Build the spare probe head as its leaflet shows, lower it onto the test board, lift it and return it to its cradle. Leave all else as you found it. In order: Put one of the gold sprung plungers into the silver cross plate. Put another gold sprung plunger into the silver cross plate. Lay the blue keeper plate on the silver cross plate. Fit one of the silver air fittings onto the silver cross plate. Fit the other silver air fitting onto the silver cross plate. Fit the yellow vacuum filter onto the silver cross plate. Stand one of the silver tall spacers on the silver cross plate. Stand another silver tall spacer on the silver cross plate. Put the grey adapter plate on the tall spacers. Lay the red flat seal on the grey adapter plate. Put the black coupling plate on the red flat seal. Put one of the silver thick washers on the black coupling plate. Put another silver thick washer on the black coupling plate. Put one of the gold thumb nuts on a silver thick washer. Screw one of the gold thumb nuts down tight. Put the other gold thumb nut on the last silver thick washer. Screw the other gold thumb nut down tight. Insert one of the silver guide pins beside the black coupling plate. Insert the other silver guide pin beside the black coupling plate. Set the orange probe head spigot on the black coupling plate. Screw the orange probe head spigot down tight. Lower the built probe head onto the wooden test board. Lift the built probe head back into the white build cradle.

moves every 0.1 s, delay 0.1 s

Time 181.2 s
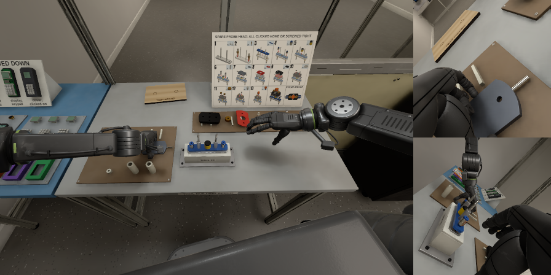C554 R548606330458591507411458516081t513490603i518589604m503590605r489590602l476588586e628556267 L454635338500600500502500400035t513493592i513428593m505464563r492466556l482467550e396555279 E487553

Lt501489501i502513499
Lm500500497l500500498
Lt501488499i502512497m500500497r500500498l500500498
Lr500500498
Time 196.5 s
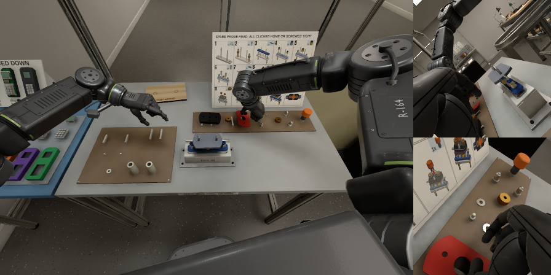C554 R548627373478595522597522500013t514521590i514558592m505536562r492533555l482533550e584544319 L463601342543590494410543512046t512501603i513421603m505464562r492467555l482468550e400564281 E487553

hold
hold
R500499499
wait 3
R501499499
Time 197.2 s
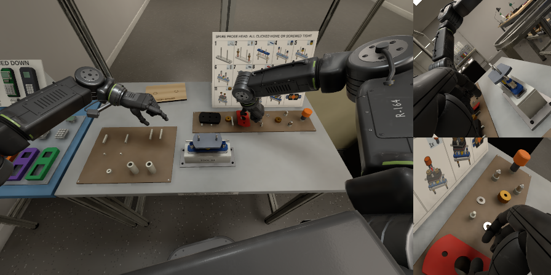C554 R548628373478595522597522499013t514521590i514558592m505536562r492533555l482533550e583544320 L463601342543590494410543512046t512501603i513421603m505464562r492467555l482468550e400564281 E487553

hold
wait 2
R500499499500496499500
R500499500500492499500
R499499500500485498500
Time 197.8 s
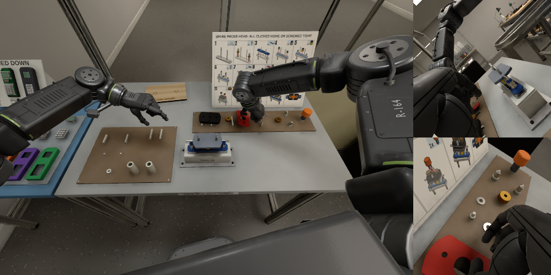C554 R548628373478595522597522499013t514521590i514558592m505536562r492533555l482533550e583544319 L463601342543590494410543512046t512501603i513421603m505464562r492467555l482468550e400564281 E487553

R499499500501480497500
R499499500501476497500
R499499500501475496500
R499499500501475496500
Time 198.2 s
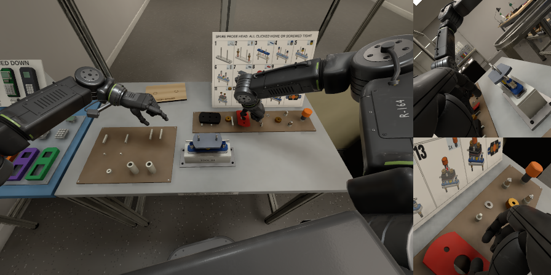C554 R548628373477596518596520518013t514521590i514558592m505536562r492533555l482533550e585543319 L463601342543590494411543512046t512501603i513421603m505464562r492467555l482468550e400564281 E487553

R499499500501475496500
R499499500502475497500e513504494
R498499500502474497500e516510493
R498499500502474497500
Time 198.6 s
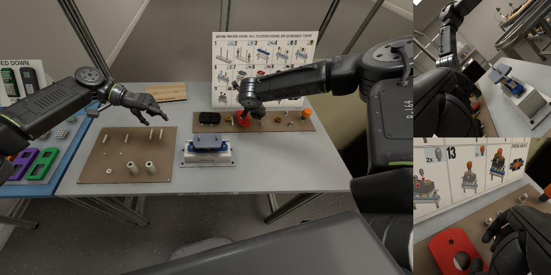C554 R547627373477596513588515545013t514521590i514558592m505536562r492533555l482533550e588543317 L463601342543590494411543512046t512501603i513421603m505464562r492467555l482468550e400564281 E487553

R498499500502475497500e518514491
R499499500503475498500
R498498500503475498500
R498498501503475498500
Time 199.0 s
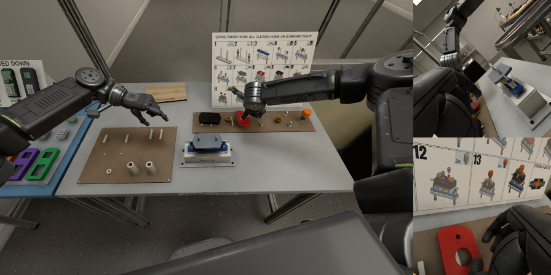C554 R547628373477597508572511568013t514521590i514558592m505536562r492533555l482533550e594547314 L463602342543590494410543512046t512501603i513421603m505464562r492467555l482468550e400565281 E487553

R497498500503475498500e514508491
R497499501503475498500
R498499500504475499500
R498499501504474499500
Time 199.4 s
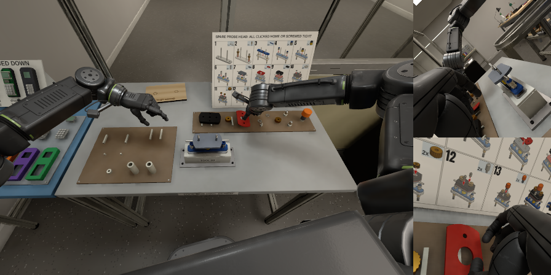C554 R546627374478597505550507586013t514521590i514558592m505536562r492533555l482533550e599549311 L463602342543590494411543512046t512501603i513421603m505464562r492467555l482468550e400564281 E487553

R497499500504474499500
R497499500504474499500
R497498501504475500500
R497498501504475500500e509505493
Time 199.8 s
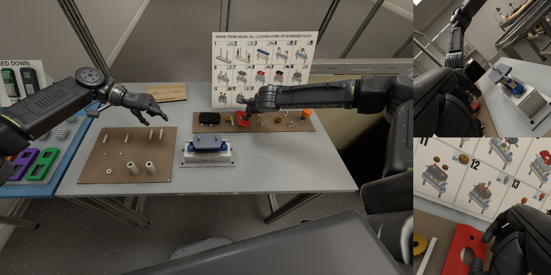C554 R545628374478598502523503597013t514521590i514558592m505536562r492533555l482533550e602550308 L463602342543590494410543512046t512501603i513421603m505464562r492467555l482468550e400565281 E487553

R497498501504475500500
R497499501504475500500
R497499501504475501500e504503497
R496499500504475501500
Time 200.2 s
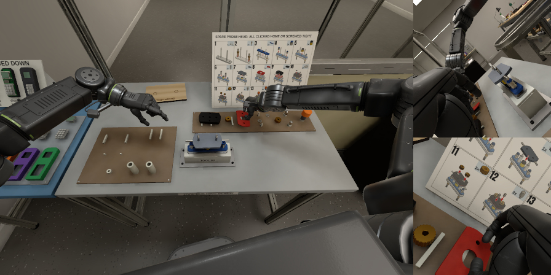C554 R544627375478598500495499600013t514521590i514558592m505536562r492533555l482533550e605551306 L463602342542590494410543512046t512501603i513421603m505464562r492467555l482468550e400564281 E487553

R497499500504475501500e501502499
R497499500504475501500e500503501
R498498501503475502500e500508500
R498498501503475502500
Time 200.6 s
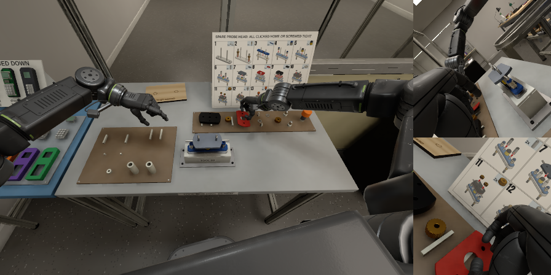C554 R543627375478598498468495595013t514521590i514558592m505536562r492533555l482533550e606551305 L463602342542590494410543512046t512501603i513421603m505464562r492467555l482468550e400564281 E487553

R498498501504474502500
R497499500504474502500
R497499500504474503500
R497499500503474504500
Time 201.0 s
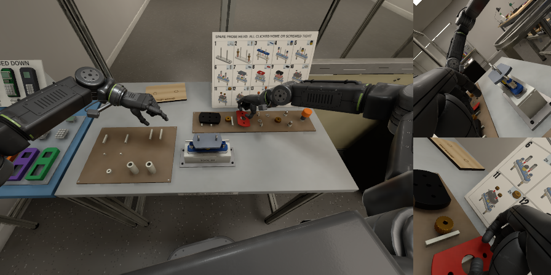C554 R542627376477597494443491582013t514521590i514558592m505536562r492533555l482533550e606555305 L463601342542590494410543512046t512501603i513421603m505464562r492467555l482468550e400564281 E487553

R497498499503474504500
R497499499503474504500
R497499499503474503500
R497499500502474503500
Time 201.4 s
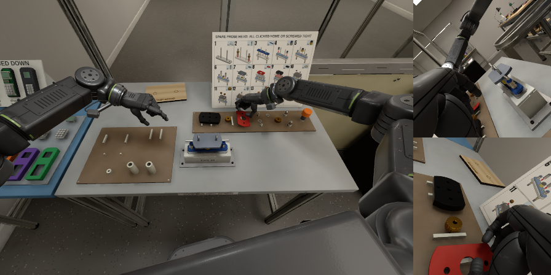C554 R542627376476597491423487562013t514521590i514558592m505536562r492533555l482533550e604563306 L463601342542590494410543512046t512501603i513421603m505464562r492467555l482468550e400564281 E487553

R498499500502474504500
R498499500501474504500
R498500500501475504500
R498499500501475503500
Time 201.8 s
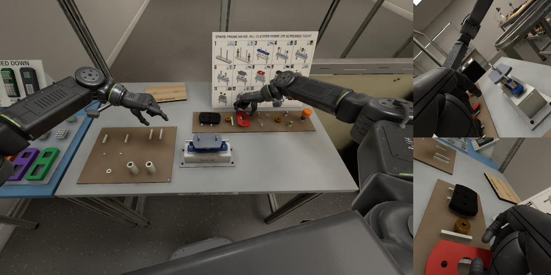C554 R541627376475596486409482537013t514521590i514558592m505536562r492533555l482533550e598568310 L463601342542590494410543512046t512501603i513421603m505464562r492467555l482468550e400564281 E487553

R498499500501476503500
R498499499501479503500e459503521
R498499499500483502500
R499499499500489501500
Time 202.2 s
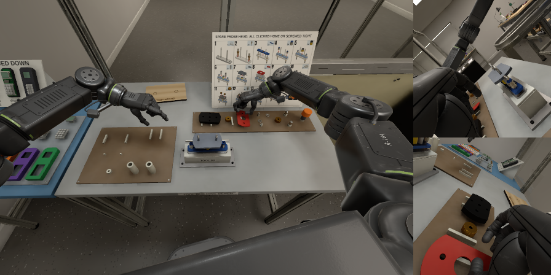C554 R541627377476595480403478511013t514521590i514558592m505536562r492533555l482533550e587571315 L463601342542590494410543512046t512501603i513421603m505464562r492467555l482468550e400564281 E487553

hold
R500499498
hold
hold
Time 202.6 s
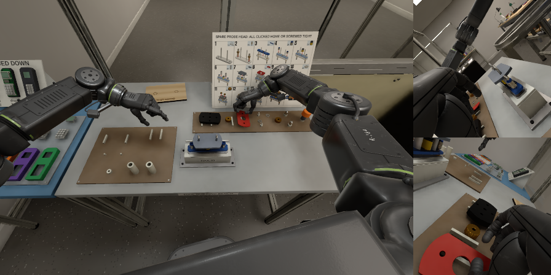C554 R541627377477595478403477502013t514521590i514558592m505536562r492533555l482533550e580571318 L463602342542590494410543512046t512501603i513421603m505464562r492467555l482468550e400564281 E487553

hold
hold
R499499497
hold
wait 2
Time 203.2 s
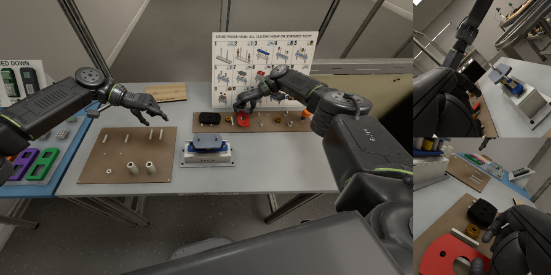C554 R541627377477595478403477502013t514521590i514558592m505536562r492533555l482533550e581571318 L463602342543590494410543512046t512501603i513421603m505464562r492467555l482468550e400564281 E487553

hold
R498501495
R496504493499500499500e500499500
R495508492
R495511493
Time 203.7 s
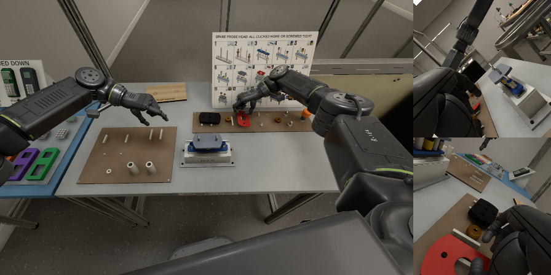C554 R540628376477595477403477502013t514521590i514558592m505536562r492533555l482533550e582571318 L463602342543590494410543512046t512501603i513421603m505464562r492467555l482468550e400564281 E487553

R495512494
R496510495
R498506496
hold
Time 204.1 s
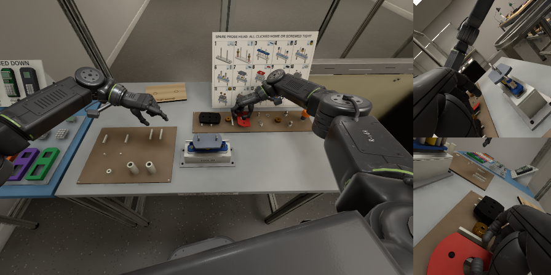C554 R539632374478595477403478502013t514521590i514558592m505536562r492533555l482533550e581572318 L463602342542590494410543512046t512501603i513421603m505464562r492467555l482468550e400564281 E487553

hold
hold
Rt500503500i500497500
Rt500505500i500495500
Ri500495500
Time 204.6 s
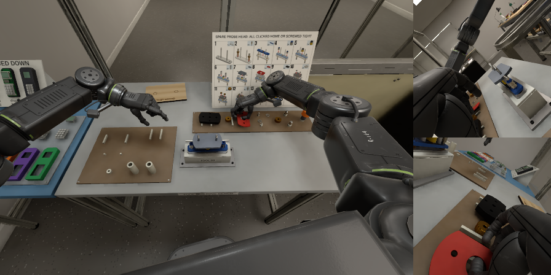C554 R538632374478595477403478502012t514522590i514557592m505536562r492533555l482533550e581572318 L463601342542590494410543512046t512501603i513421603m505464562r492467555l482468550e400564281 E487553

Ri501495500
Ri501495500
Rt500498500i500497500
Rt500499499i500498498
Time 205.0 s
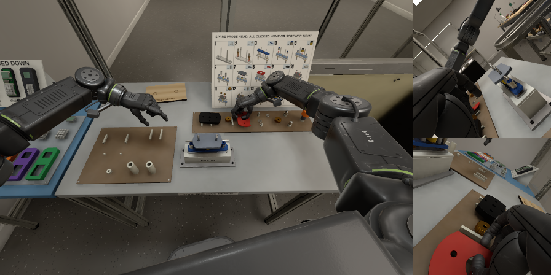C554 R538632374478595477403478502006t514526591i515552592m505536562r492533555l482533550e581572318 L463602342542590494410543512046t512501603i513421603m505464562r492467555l482468550e400564281 E487553

Rt501502498i501497497m500500498r500501498l500500498
Rt501505498i501495497m500500497r500500497
Rl501500498
Rm500500497r500500498l501500498
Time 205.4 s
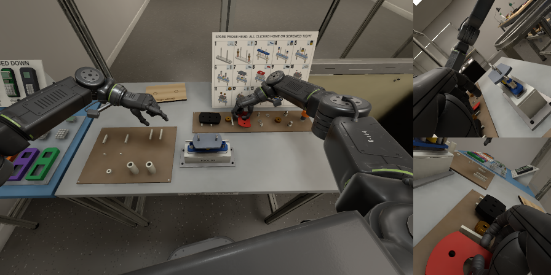C554 R539632374478595477403478502005t515525590i516550591m505536560r492534554l482533549e581572317 L463602342542590494410543512046t512501603i513421603m505464562r492467555l482468550e400564281 E487553

Rm500500497r500500498
Ri501495498r500500498l500500498
Rm500500497r500500498l500500498
Rt501505498i501494498r500500498
Rl501499500
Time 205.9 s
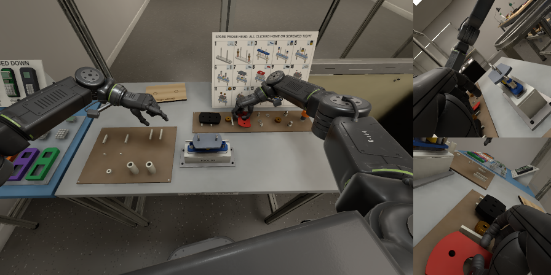C554 R539632374478595477403478502005t514525590i515550591m505536556r492533551l482533546e581572318 L463602342542590494410543512046t512501603i513421603m505464562r492467555l482468550e400564281 E487553

hold
Rt500505498
hold
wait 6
R499492498
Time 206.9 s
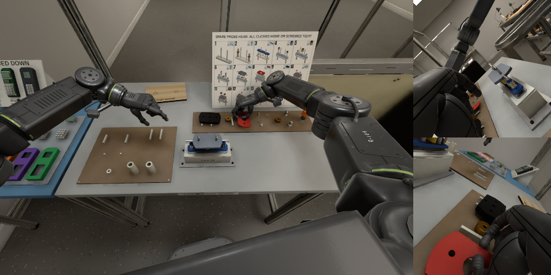C554 R539632374478595477403478502005t514525590i515550592m505536555r492533550l483532546e581572318 L463602342542590494410543512046t512501603i513421603m505464562r492467555l482468550e400564281 E487553

R499484498
R499477498500504500500
R499475496499508499500
R497474494499515498500
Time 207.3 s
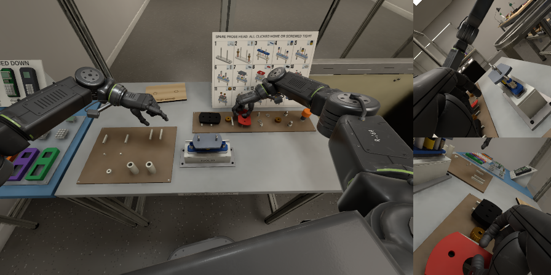C554 R538628374478595477403478504005t514525591i515550592m505536555r492533550l483532546e584570317 L463602342543590494411543512046t512501603i513421603m505464562r492467555l482468550e400564281 E487553

R495472491498520497500e537478485
R491471487498523497500e538475482
R488469484498524498500
R484469479498525498500
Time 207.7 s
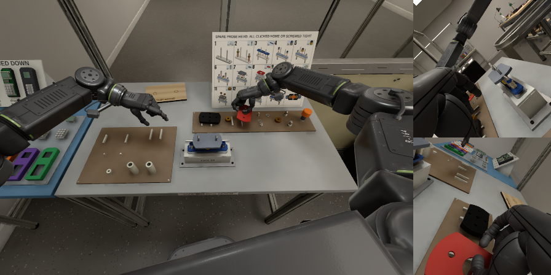C554 R536619372477595480405482524005t514525591i515549592m505536555r492533550l483532546e596564312 L463601342543590494411543512046t512501603i513421603m505464562r492467555l482468550e400565281 E487553

R481468476497525498500
R478469473497525498500
R477471472497524499500
R476473471496524499500
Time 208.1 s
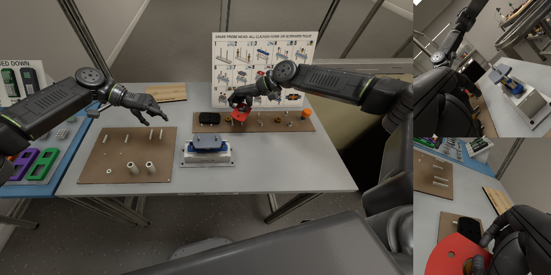C554 R530610365475596484415486550005t514525591i515549592m505536555r492533550l483532546e606555305 L463602342543590494411543512046t512501603i513421603m505464562r492467555l482468550e400565281 E487553

R475474469496524499500
R474476468496525499500e502468495
R473477467496525500500
R472480467496524500500
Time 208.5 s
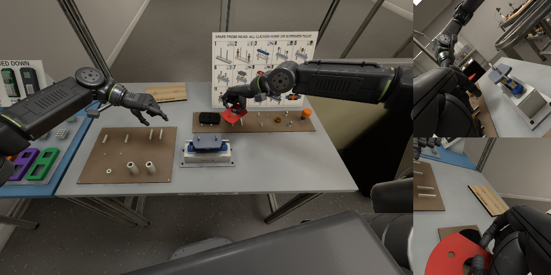C554 R523602356473596488431490572005t514525591i515549592m505536555r492533550l483532546e609546302 L463602342543590494411543512046t512501603i513421603m505464562r492467555l482468550e400564281 E487553

R472481467495524500500
R473484468496525500500
R474486470496526501500 L500499499
R476489472496526501500
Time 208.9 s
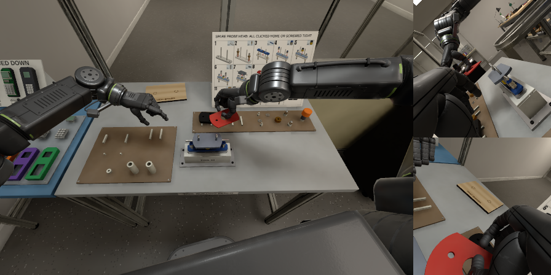C554 R514596345471595491453494588005t514525591i515549592m505536555r492533550l483532546e608540303 L463601343543590494410543512046t512501603i513421603m505464562r492467555l482468550e400564281 E487553

R478492473496525501500
R480496475496525501500
R482499478497524501500e470493522
R486504483497521502500
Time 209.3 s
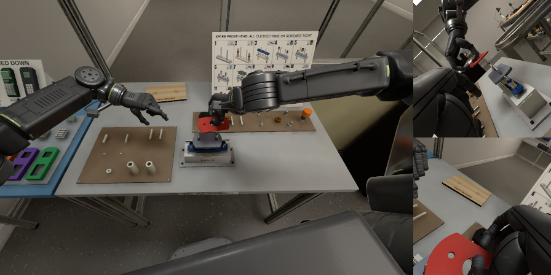C554 R507594337468595496480498598005t514525591i515549592m505536555r492533550l483532546e601538308 L463601343542590494410543512046t512501603i513421603m505464562r492467555l482468550e400564281 E487553

R490509487498516501500
R495512492498510501500
R498511495499505500500
R499508498
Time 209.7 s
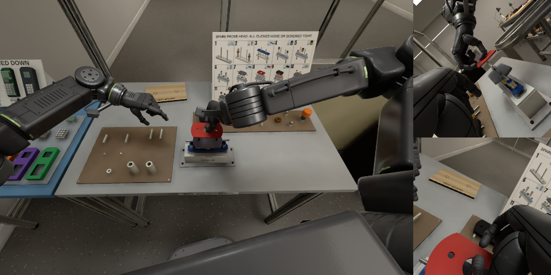C554 R504597334466594499497500600005t514525591i515549592m505536555r492533550l483532546e594538314 L463601343543590494411543512046t512501603i513421603m505464562r492467555l482468550e400564281 E487553

hold
R500501499
hold
hold
hold
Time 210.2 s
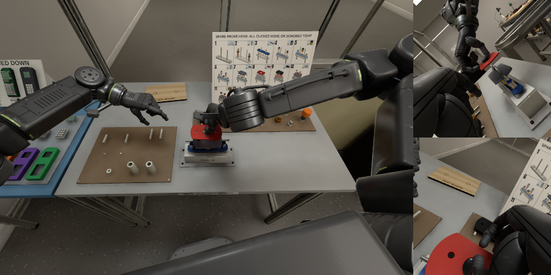C554 R503598333466594499498500600005t514525591i515549592m505536555r492533550l483532546e592539314 L463601343543590494410543512046t512501603i513421603m505464562r492467555l482468550e400564281 E487553

hold
R501500500
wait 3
R501502499500499499500
R501504499501498498500
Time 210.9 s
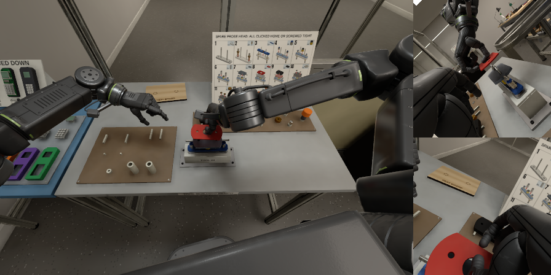C554 R504598334466594499498500600005t514525591i515549592m505536555r492533550l483532546e593539314 L463601343543590494410543512046t512501603i513421603m505464562r492467555l482468550e400564281 E487553

R501507500501497497500
R501507500501496496500
R501506500
R501504499
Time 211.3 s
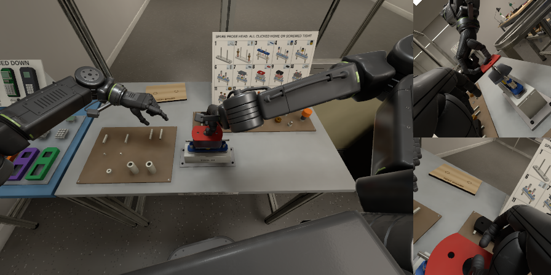C554 R504600334469595499495500600005t514525591i515549592m505536555r492533550l483532546e592540315 L463601343543590494410543512046t512501603i513421603m505464562r492467555l482468550e400564281 E487553

R500503499
R500503499
R500504499
R500504499
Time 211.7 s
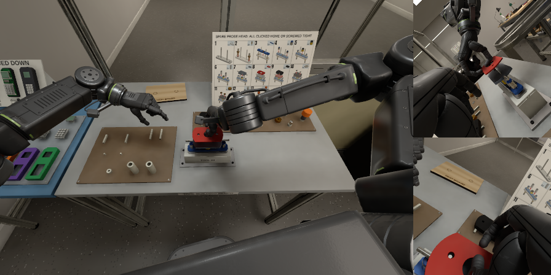C554 R504602334471596499494500600005t514525591i515549592m505536555r492533550l483532546e592541315 L463601343543590494410543512046t512501603i513421603m505464562r492467555l482468550e400564281 E487553

hold
hold
hold
hold
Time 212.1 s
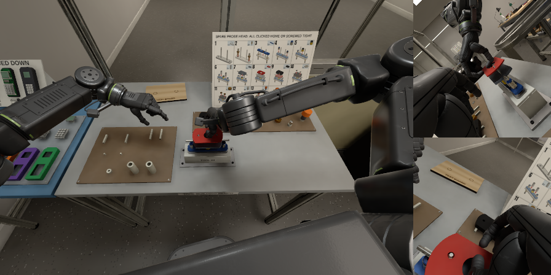C554 R504603334470596499494500600005t514525591i515549592m505536555r492533550l483532546e592541315 L463601343543590494410543512046t512501603i513421603m505464562r492467555l482468550e400564281 E487553

R500503499
R500507499
R500511499e498504502
R500514499e497505503
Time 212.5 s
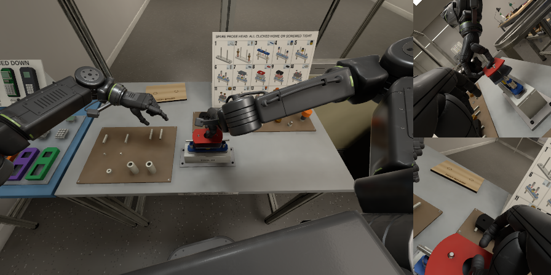C554 R504604334470596499494500600005t514525591i515549592m505536555r492533550l483532546e592542315 L463601343543590494410543512046t512501603i513421603m505464562r492467555l482468550e400564281 E487553

R500512499
R500510498
hold
hold
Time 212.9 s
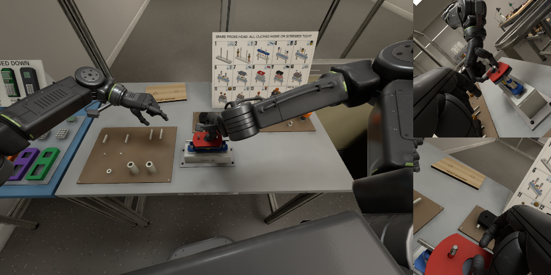C554 R504608334470596499494500600005t514525591i515549592m505536555r492533550l483532546e591544316 L463601343543590494411543512046t512501603i513421603m505464562r492467555l482468550e400564281 E487553

hold
hold
Rt500503499i500497499
Rt500500501i500499500
